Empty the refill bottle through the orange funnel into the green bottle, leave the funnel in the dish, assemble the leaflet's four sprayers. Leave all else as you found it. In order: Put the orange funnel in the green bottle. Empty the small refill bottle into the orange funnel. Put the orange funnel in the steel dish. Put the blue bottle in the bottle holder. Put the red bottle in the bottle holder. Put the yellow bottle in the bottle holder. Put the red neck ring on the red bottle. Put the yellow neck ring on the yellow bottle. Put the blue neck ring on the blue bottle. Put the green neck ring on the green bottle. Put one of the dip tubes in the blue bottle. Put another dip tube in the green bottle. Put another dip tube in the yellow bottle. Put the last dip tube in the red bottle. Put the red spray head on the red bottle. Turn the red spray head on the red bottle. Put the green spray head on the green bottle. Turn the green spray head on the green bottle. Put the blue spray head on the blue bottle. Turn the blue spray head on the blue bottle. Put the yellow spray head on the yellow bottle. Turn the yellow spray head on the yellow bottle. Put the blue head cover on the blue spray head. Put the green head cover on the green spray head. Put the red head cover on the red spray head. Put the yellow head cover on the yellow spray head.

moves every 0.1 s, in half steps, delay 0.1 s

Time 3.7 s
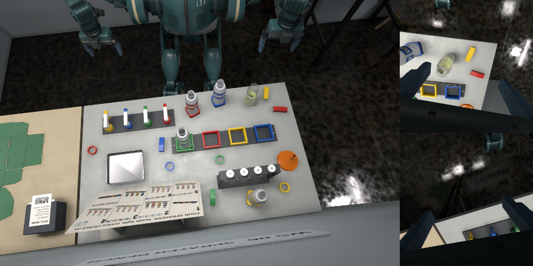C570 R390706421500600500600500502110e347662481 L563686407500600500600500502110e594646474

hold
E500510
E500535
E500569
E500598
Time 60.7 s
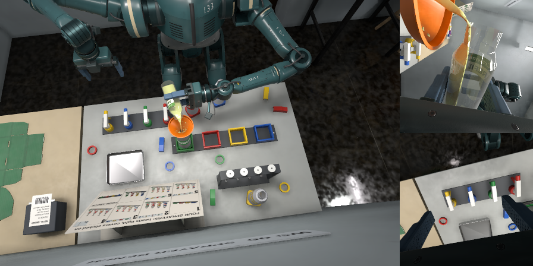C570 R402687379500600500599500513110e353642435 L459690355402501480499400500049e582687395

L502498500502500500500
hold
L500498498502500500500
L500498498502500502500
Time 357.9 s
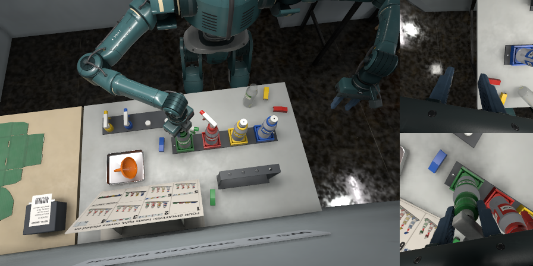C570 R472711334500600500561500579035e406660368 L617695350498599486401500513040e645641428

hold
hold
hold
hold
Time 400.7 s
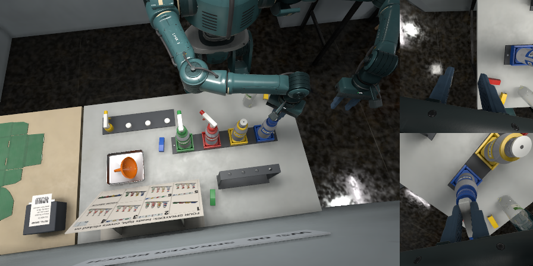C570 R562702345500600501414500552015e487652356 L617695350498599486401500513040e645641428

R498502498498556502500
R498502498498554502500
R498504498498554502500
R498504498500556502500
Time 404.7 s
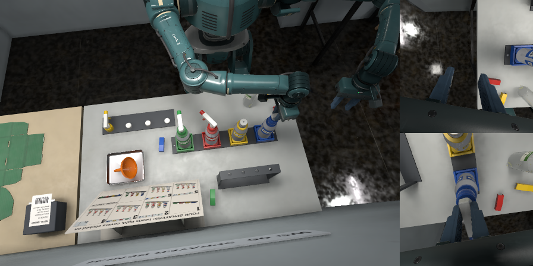C570 R562702345501600500481500598015e487653356 L617695350498599486401500513040e645641428

hold
hold
hold
hold
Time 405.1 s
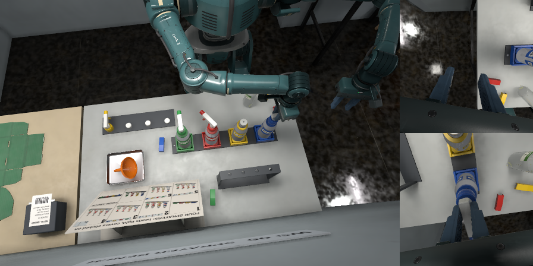C570 R562702345501600500481500598015e487653356 L617695350498599486401500513040e645641428

hold
hold
R500502500500500502535
hold
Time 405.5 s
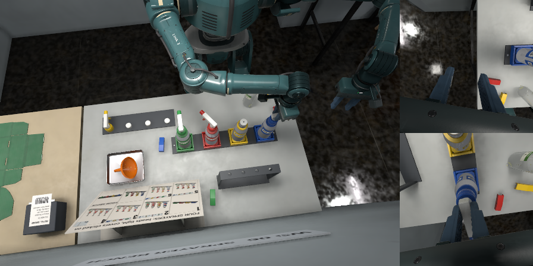C570 R562702345500600500481500598017e487653356 L617695350498599486401500513040e645641428

R500502500
R500500500
hold
hold
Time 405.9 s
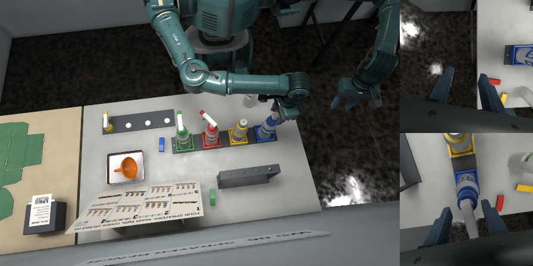C570 R562703345500600500481500598050e487653356 L617695350498599486401500513040e645641428

R500496500
R500484500
R500472500
R500462500
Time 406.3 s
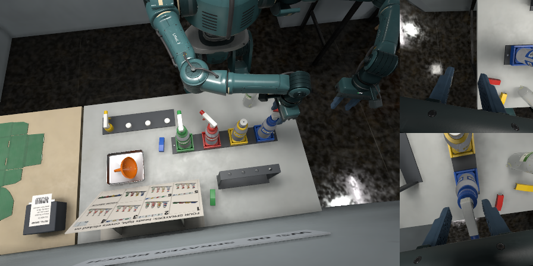C570 R562700345500600500481500598050e488652356 L617695350498599486401500513040e645641428

R502460500500492500500
R502474500500456500500
R500492502500418500500
R500500500500398500500
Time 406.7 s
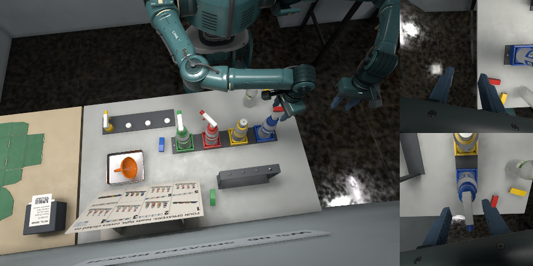C570 R562694345500600500460500592050e488648356 L617695350498599486401500513040e645641428

R500500500500396500500
R500500500500394500500
R500500500500394500500
R500500500500394500500
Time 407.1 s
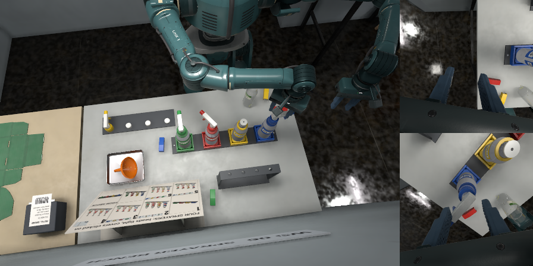C570 R562694345500600500408500538050e488647356 L617695350498599486401500513040e645641428

R500500500500396500500
R500500500500394500500
R500500500500394500500
R500500500500394500500
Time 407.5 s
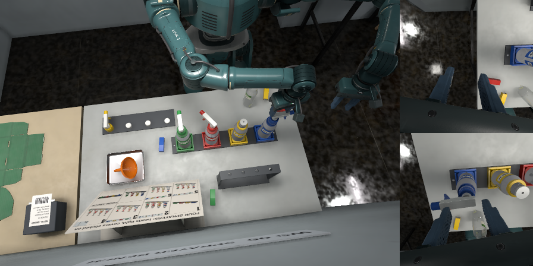C570 R562694345500600500407500463050e488646356 L617695350498599486401500513040e645641428

R500500500500394500500
R500500500500394500500
R498500500502396500500
R498500500502396500500
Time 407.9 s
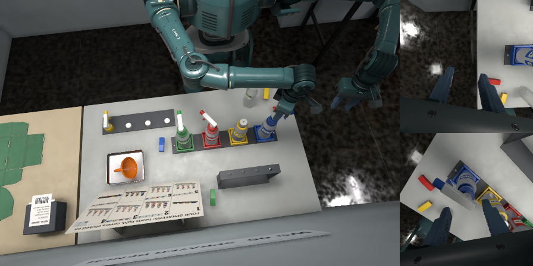C570 R562694345500600500459500409050e488645356 L617695350498599486401500513040e645641428

R500500500500394500500
R502500500500394500500
R502500500500394500500
R500500500500394500500e498506500
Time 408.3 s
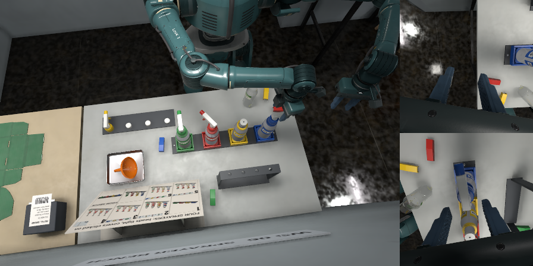C570 R562694345499600500534500406050e488645356 L617695350498599486401500513040e645641428

R500500500500394500500
R500500500502396500500
R500500500502396500500
R500502500500394500500
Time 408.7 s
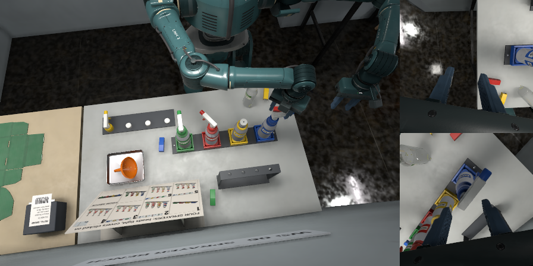C570 R562694345500600500590500457050e488645356 L617695350498599486401500513040e645641428

R498500500500394500500
R498500500500394500500
R500500498500394500500
R502500498500396500500
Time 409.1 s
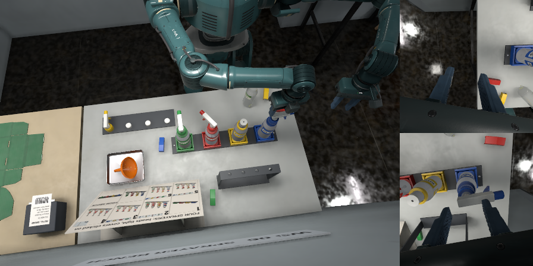C570 R561694345500600500595500532050e487645356 L617695350498599486401500513040e645641428

R502498500500396500500
R500500500500394500500
R500500500500400500500
R500500500500438500500
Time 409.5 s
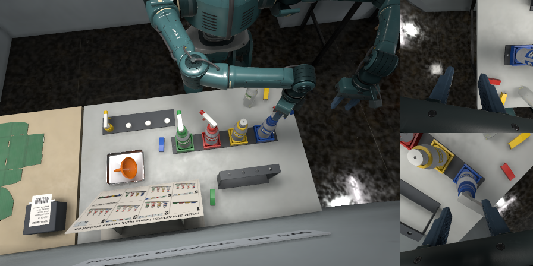C570 R562694345500600500546500589050e488644356 L617695350498599486401500513040e645641428

R500500500500478500500
hold
R500500500500500500500
hold
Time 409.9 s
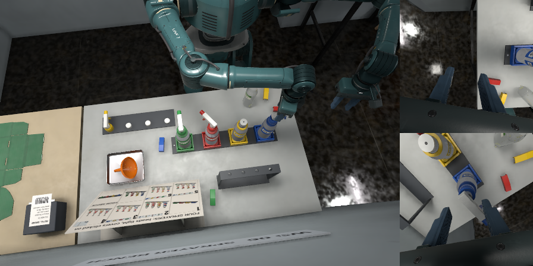C570 R562694345500600500529500596050e487644356 L617695350498599486401500513040e645641428

hold
hold
hold
hold
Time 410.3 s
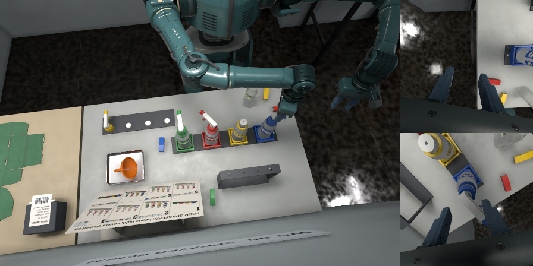C570 R562694345500600500529500596050e488644356 L617695350498599486401500513040e645641428

hold
hold
hold
hold
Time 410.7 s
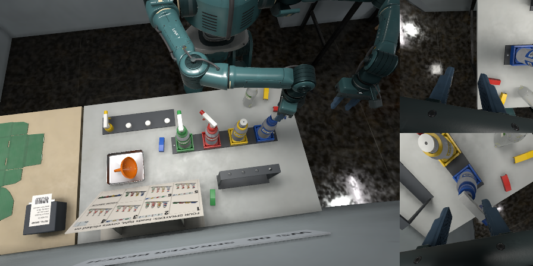C570 R562694345500600500529500596050e488644356 L617695350498599486401500513040e645641428

hold
hold
hold
hold
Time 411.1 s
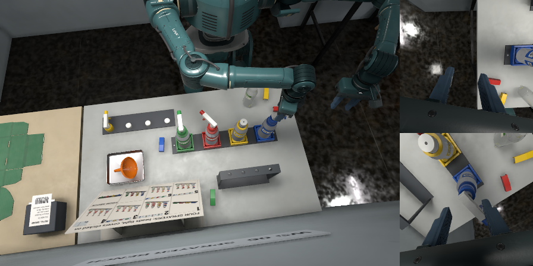C570 R562694345500600500529500596050e488644356 L617695350498599486401500513040e645641428

hold
hold
hold
hold
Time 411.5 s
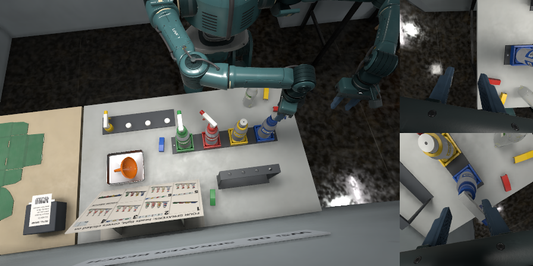C570 R562694345500600500529500596050e488644356 L617695350498599486401500513040e645641428

hold
hold
hold
hold
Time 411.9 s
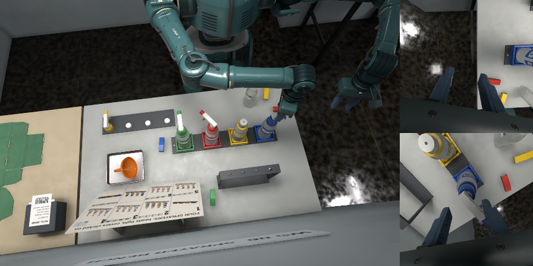C570 R562694345500600500529500596050e488644356 L617695350498599486401500513040e645641428

hold
hold
hold
hold
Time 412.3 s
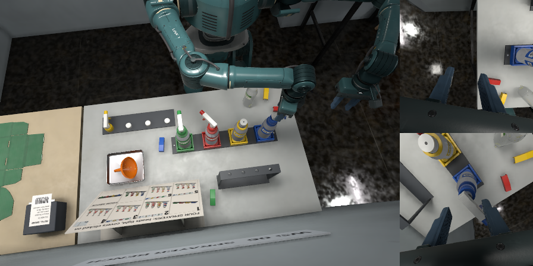C570 R562694345500600500529500596050e488644356 L617695350498599486401500513040e645641428

hold
hold
hold
hold
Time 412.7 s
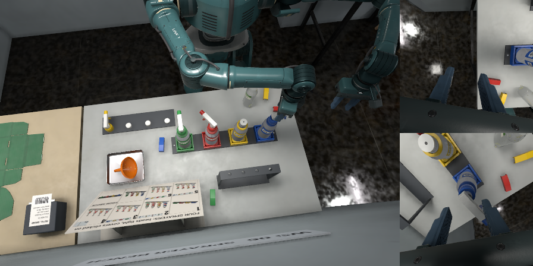C570 R562694345500600500529500596050e488644356 L617695350498599486401500513040e645641428

hold
R500502500
R498504500
R498508500
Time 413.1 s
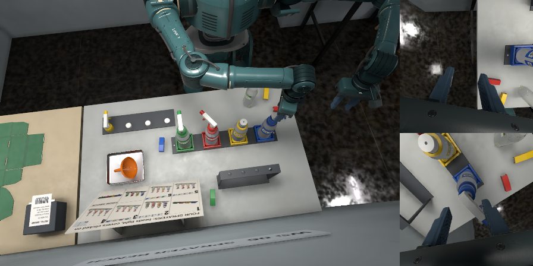C570 R562694345500600500529500596050e488644356 L617695350498599486401500513040e645641428

R500510502
R502510502
R502510502
R500512500
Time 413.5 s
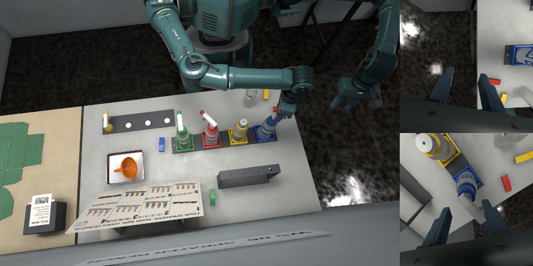C570 R562696345500600500529500596050e487645356 L617695350498599486401500513040e645641428

R500512500
R500512500
R500510500
R500510502
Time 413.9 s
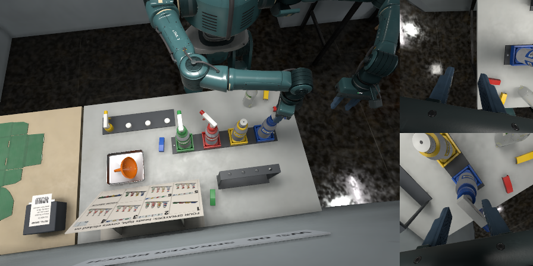C570 R562699345500600500529500596050e487646356 L617695350498599486401500513040e645641428

R500510500500500500503
R500512500
R500512500
R500512502500500500496
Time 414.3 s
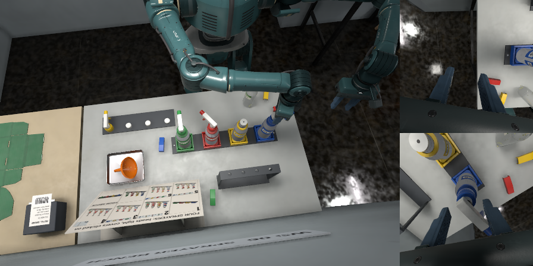C570 R562701345500600500529500596053e487648356 L617695350498599486401500513040e645641428

R500512500500500500495
R500510500
R500510500
R500510500
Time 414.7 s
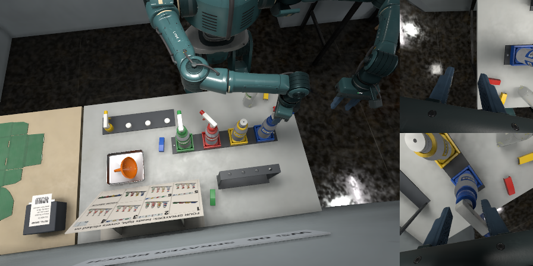C570 R562703345500600500529500596048e487649356 L617695350498599486401500513040e645641428

R500512500
R500512500
R498512498
R498512498
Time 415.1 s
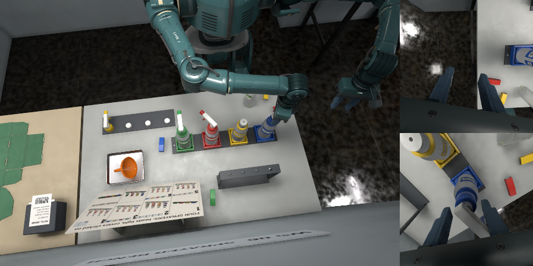C570 R562706345500600500529500596048e487650356 L617695350498599486401500513040e645641428

R500512498500500500503
R502510500
R502510502500500500496
R500512500
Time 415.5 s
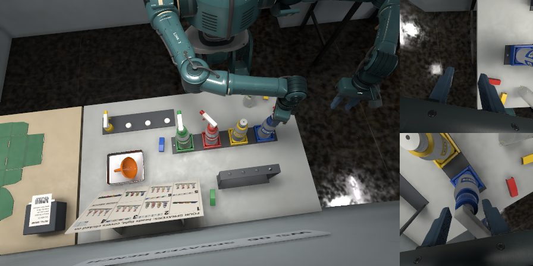C570 R562708345500600500529500596051e487651356 L617695350498599486401500513040e645641428

R500512500500500500495
R500510500
R500508500
R498506500
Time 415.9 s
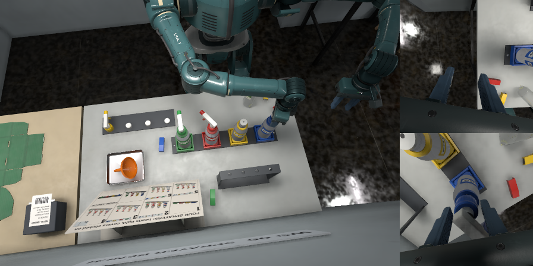C570 R562711345500600500529500596046e487652356 L617695350498599486401500513040e645641428

R498504500
hold
hold
hold
